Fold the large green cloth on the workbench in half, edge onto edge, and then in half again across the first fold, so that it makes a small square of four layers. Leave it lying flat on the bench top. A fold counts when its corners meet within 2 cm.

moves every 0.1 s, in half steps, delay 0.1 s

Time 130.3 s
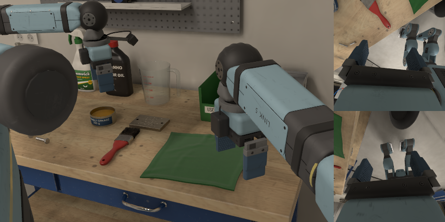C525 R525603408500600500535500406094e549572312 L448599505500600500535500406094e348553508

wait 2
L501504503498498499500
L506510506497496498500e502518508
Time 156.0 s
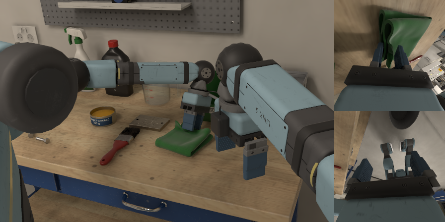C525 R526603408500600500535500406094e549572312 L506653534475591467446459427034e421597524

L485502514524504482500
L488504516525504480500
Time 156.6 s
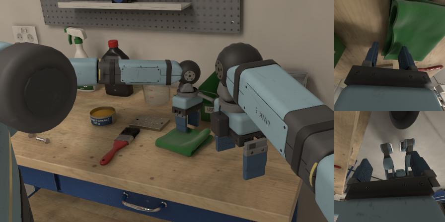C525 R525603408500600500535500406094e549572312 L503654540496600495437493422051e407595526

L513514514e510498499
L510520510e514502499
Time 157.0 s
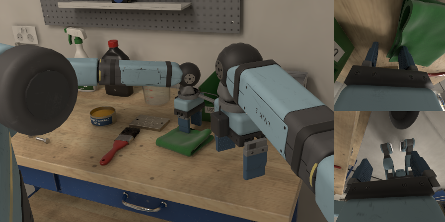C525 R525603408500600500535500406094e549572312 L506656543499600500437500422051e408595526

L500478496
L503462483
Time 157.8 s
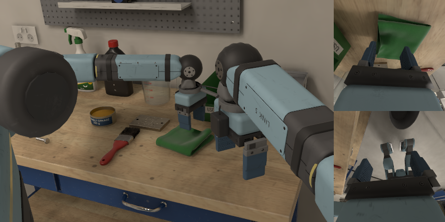C525 R525603408500600500535500406094e549572312 L507647525500600501438501422061e408593526

L503544467
L503540483
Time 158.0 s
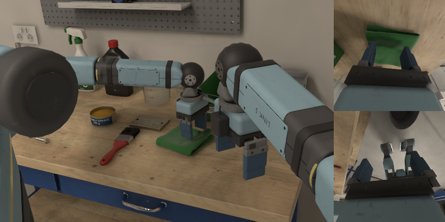C525 R525603408500600500535500406094e549572312 L508651520500600501438500422061e409594526

L500534493
L498518499
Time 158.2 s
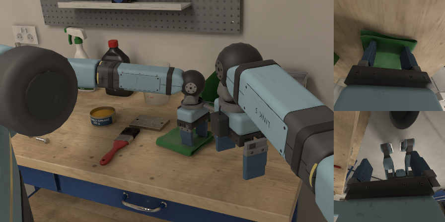C525 R525603408500600500535500406094e549572312 L508654519500600500438500422061e409595526

L500506500
hold
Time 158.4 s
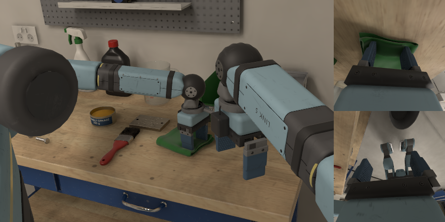C525 R525603408500600500535500406094e549572312 L508656519500600500438500422060e409595526

hold
L496480502
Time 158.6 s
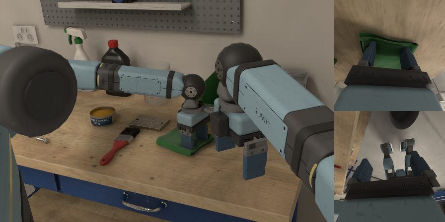C525 R525603408500600500535500406094e549572312 L508656519500600500438500422060e409595526

L495454504
L487432511
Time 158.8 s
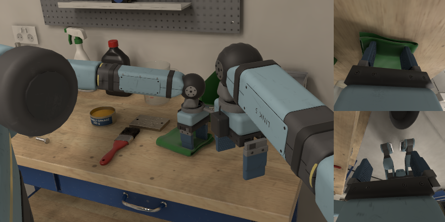C525 R526604408500600500535500406094e549572312 L508655519500600500438500422061e409595526

L475420520500500500509
L461420531
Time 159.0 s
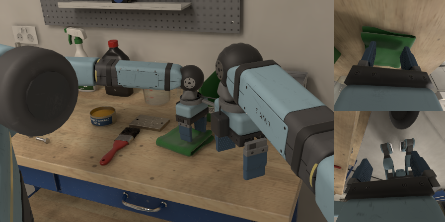C525 R526604408500600500535500406094e549572312 L507647520500600500438500422061e407593527

L453426542500500500521
L443436550
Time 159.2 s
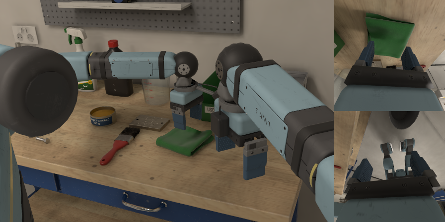C525 R525603408500600500535500406094e549572312 L502638523500600500438500422070e402591527

L437444554499500502511e439482502
L433454556e439484497
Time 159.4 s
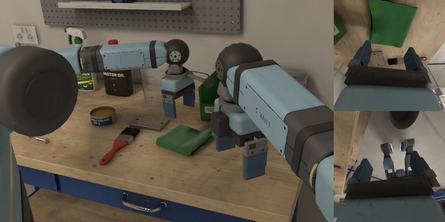C525 R526603408500600500535500406094e549572312 L496631529500600500438500422082e396589527

L437462554500500500500
L445470547
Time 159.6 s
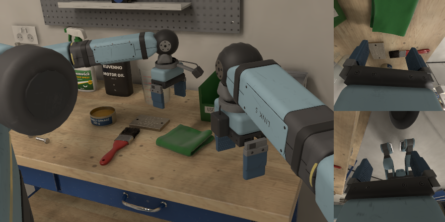C525 R525603408500600500535500406094e549572312 L489625535500600500438500422093e389587527

L456476537
L476486521
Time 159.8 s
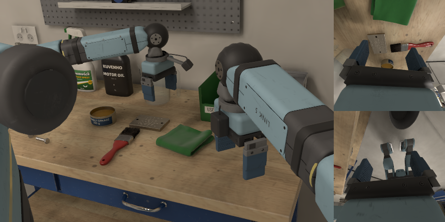C525 R525603408500600500535500406094e549572312 L483622540500600500437500422093e384587526

hold
hold
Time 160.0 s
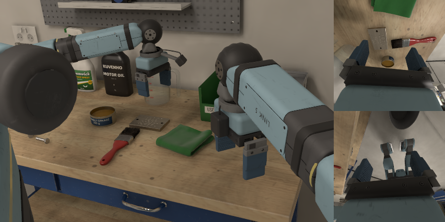C525 R525603408500600500535500406094e549572312 L479620543500600500438500422093e381586526

hold
L498502499
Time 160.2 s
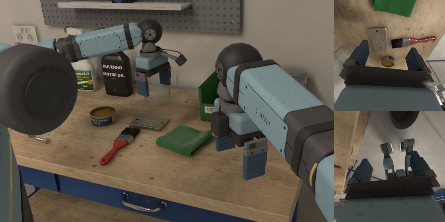C525 R525603408500600500535500406094e549572312 L479620543500600500438500422093e381586526

hold
L510508503500500500478
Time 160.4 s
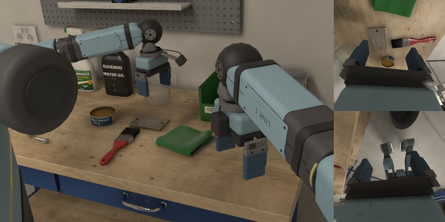C525 R525603408500600500535500406094e549572312 L479620543500600500438500422093e381586526

L528524507
L542544511500500500460
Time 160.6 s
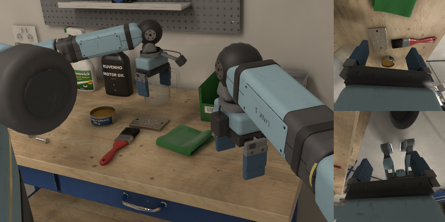C525 R525603408500600500535500406094e549572312 L480621543500600500438500422085e382587526

L550556513500500500460
L552566514500500500460
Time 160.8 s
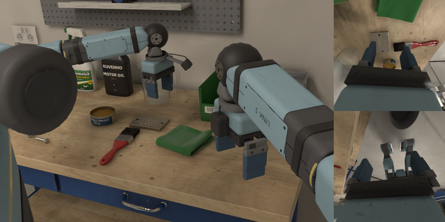C525 R525603408500600500535500406094e549572312 L485626544500600500438500422050e387587526

L552576514500500500476e554512503
L546582513e550510501
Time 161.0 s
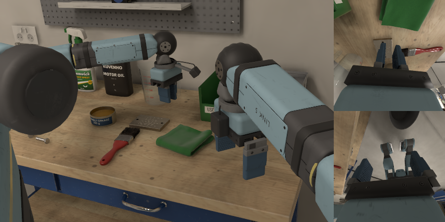C525 R525603408500600500535500406094e549572312 L491633546500600500438499422010e392589527

L534578508e539516500
L522570506
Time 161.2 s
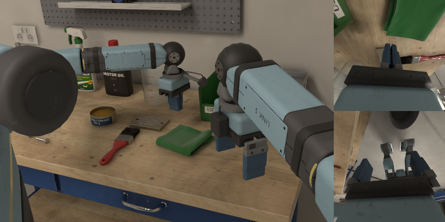C525 R525603408500600500535500406094e549572312 L496642547499600499438499422003e398590527

L511560504
L506548501
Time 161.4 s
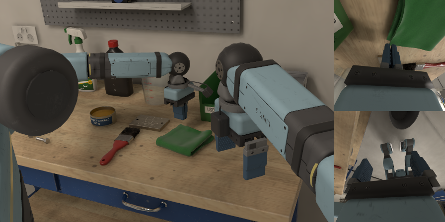C525 R526603408500600500535500406094e549572312 L498650548499600499438499422003e401592527

L503536499
L501522498
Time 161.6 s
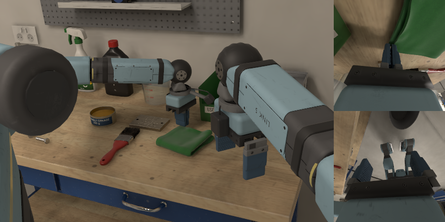C525 R525603408500600500535500406094e549572312 L499656548500600500438499422003e403594527

L500510500
hold
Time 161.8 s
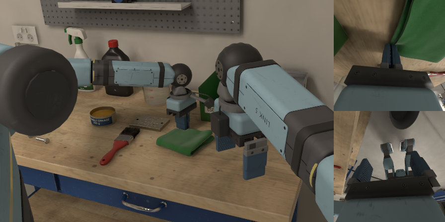C525 R525603408500600500535500406094e549572312 L499658548500600500438500422003e403595527

hold
L500492500
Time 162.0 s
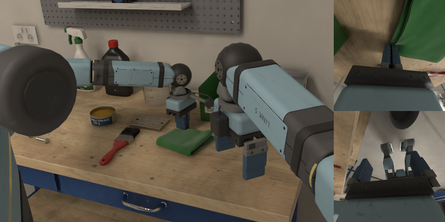C525 R525603408500600500535500406094e549572312 L499658548500600500438500422003e403595527

L498476499
L497458498
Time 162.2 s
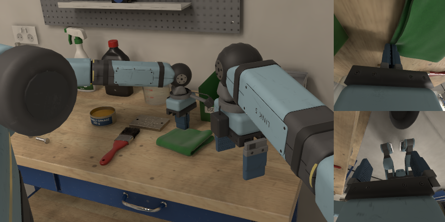C525 R525603408500600500535500406094e549572312 L499657548500600500438500422002e403595527

L490442497500500500507
L480430495
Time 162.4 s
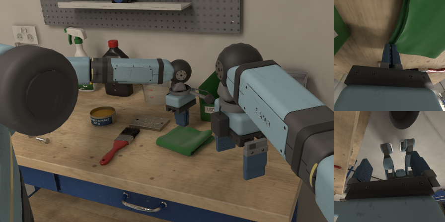C525 R526604408500600500535500406094e549572312 L499653548500600500438500422003e402594527

L472424493500500500540
L461422491500500500538
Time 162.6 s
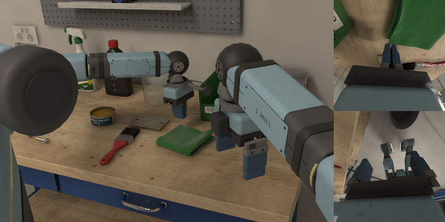C525 R525603408500600500535500406094e549572312 L497645547500600500438500422008e399592527

L453424489500500500540
L450430487500500500538e450480499
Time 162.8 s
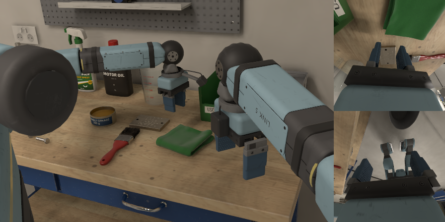C525 R525603408500600500535500406094e549572312 L493636546500600500438500422046e394590527

L450440487500500500527e454484496
L456452488e460490493
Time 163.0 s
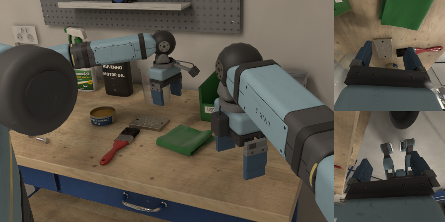C525 R525603408500600500535500406094e549572312 L487628545501600500438500422084e389588527

L464464491499500502500
L480480495
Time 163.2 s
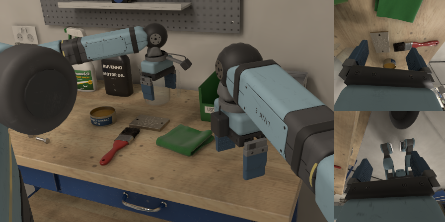C525 R525603408500600500535500406094e549572312 L482623543501600500438501422094e384587526

hold
L500502500
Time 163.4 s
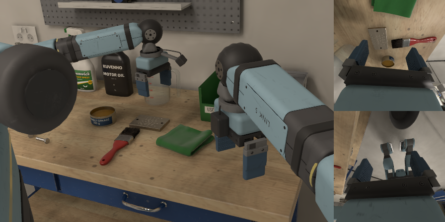C525 R525603408500600500535500406094e549572312 L479620543500600500438500422094e381586526

hold
hold
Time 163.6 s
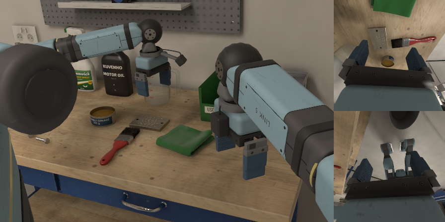C525 R525603408500600500535500406094e549572312 L479620543500600500438500422094e381586526

hold
hold
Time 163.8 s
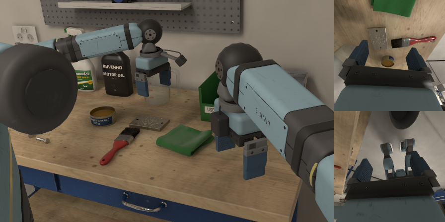C525 R525603408500600500535500406094e549572312 L479620543500600500438500422094e381586526

hold
hold
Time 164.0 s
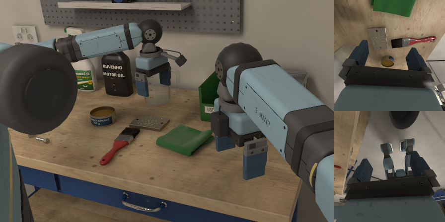C525 R525603408500600500535500406094e549572312 L479620543500600500438500422094e381586526

hold
hold
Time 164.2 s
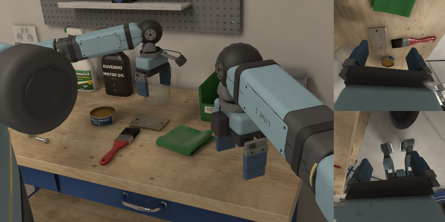C525 R525603408500600500535500406094e549572312 L479620543500600500438500422094e381586526

hold
hold
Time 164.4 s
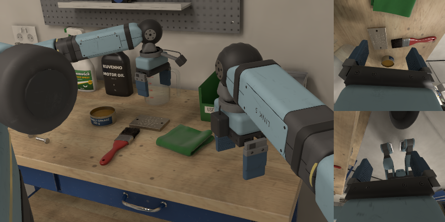C525 R525603408500600500535500406094e549572312 L479620543500600500438500422094e381586526

done
